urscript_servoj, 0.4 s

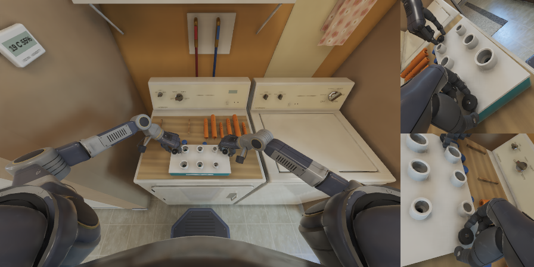R joints 67 53 -106 100 59 -48 -16, 431 -134 991, -1 -1 -100, 60 80 -1, 20, tips 16 22 125, 15 72 126, 6 43 70, -10 41 60, -22 40 54. L joints 51 64 -104 81 103 -59 -75, 435 139 990, 0 1 -100, 10 99 1, 20, tips 14 -23 124, 16 -71 125, 7 -44 64, -10 -42 57, -22 -42 51. Torso joints 778. Base. Head 0 55. Camera 106 0 1628, 57 0 -82, 0 -100 0
servoj([1.1663, 0.9166, -1.8519, 1.7463, 1.0383, -0.8415, -0.2777]) # right
rq_move(201) # right
set_thumb([0.016, 0.022, 0.125]) # right
set_index([0.015, 0.072, 0.126]) # right
set_middle([0.006, 0.043, 0.070]) # right
set_ring([-0.010, 0.041, 0.060]) # right
set_little([-0.022, 0.040, 0.054]) # right
servoj([0.8979, 1.1245, -1.8066, 1.4145, 1.7917, -1.0323, -1.3067]) # left
rq_move(203) # left
set_thumb([0.014, -0.023, 0.124]) # left
set_index([0.016, -0.071, 0.125]) # left
set_middle([0.007, -0.044, 0.064]) # left
set_ring([-0.010, -0.042, 0.057]) # left
set_little([-0.022, -0.042, 0.051]) # left
set_torso([0.778])
set_base([0.000, 0.000, 0.0000])
set_head([0.0000, 0.9594])

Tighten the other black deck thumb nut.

servoj([0.9346, 1.0395, -1.7263, 1.4490, 1.6725, -1.0813, -1.2301]) # right
rq_move(199) # right
set_thumb([0.015, 0.022, 0.125]) # right
set_middle([0.006, 0.043, 0.073]) # right
set_ring([-0.010, 0.041, 0.062]) # right
set_little([-0.022, 0.040, 0.057]) # right
servoj([1.0955, 1.0820, -1.9301, 1.6927, 1.2688, -0.7073, -0.4160]) # left
rq_move(201) # left
set_thumb([0.014, -0.022, 0.124]) # left
set_index([0.016, -0.072, 0.125]) # left
set_middle([0.007, -0.044, 0.067]) # left
set_ring([-0.010, -0.042, 0.058]) # left
set_little([-0.022, -0.042, 0.053]) # left
set_torso([0.777])
set_head([-0.0020, 0.9589])
